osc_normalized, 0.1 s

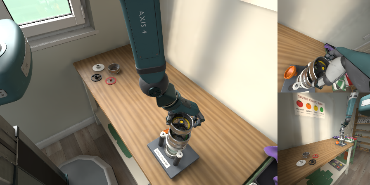R 538 -210 228, 0 0 -100, 90 -43 0, 75, tips 15 2 125, 21 92 125, 4 92 125. Camera 259 -436 718, 30 62 -72, 90 -43 0

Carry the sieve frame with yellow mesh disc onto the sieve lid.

[0.044, 0.104, 0.006, -0.001, -0.001, 0.055, -0.25, 0.000, 0.000, 0.000, 0.000, 0.000, 0.000, 0.000, 0.000, 0.000]
